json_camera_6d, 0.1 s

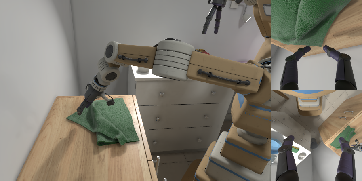R 324 -259 773, -12 91 40, -64 24 -73, 126, tips 0 -74 146, 0 74 147. L -217 76 749, -53 63 57, -34 46 -82, 36, tips 0 27 146, 0 -26 147. Camera 1304, 5 -88 -48
{"right": {"position": [0.324, -0.259, 0.773], "rotation": [0.760, 0.344, -0.552, -0.640, 0.242, -0.729], "gripper": 0.126, "thumb": [0.000, -0.074, 0.146], "index": [0.000, 0.074, 0.147]}, "left": {"position": [-0.217, 0.076, 0.749], "rotation": [0.780, 0.625, 0.030, -0.337, 0.460, -0.821], "gripper": 0.036, "thumb": [0.000, 0.027, 0.146], "index": [0.000, -0.026, 0.147]}}

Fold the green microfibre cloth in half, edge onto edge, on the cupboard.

{"right": {"position": [0.324, -0.259, 0.774], "rotation": [0.760, 0.343, -0.552, -0.640, 0.243, -0.729], "gripper": 0.126, "thumb": [0.000, -0.074, 0.146], "index": [0.000, 0.074, 0.147]}, "left": {"position": [-0.250, 0.067, 0.769], "rotation": [0.701, 0.713, -0.013, -0.442, 0.421, -0.792], "gripper": 0.036, "thumb": [0.000, 0.027, 0.146], "index": [0.000, -0.026, 0.147]}}
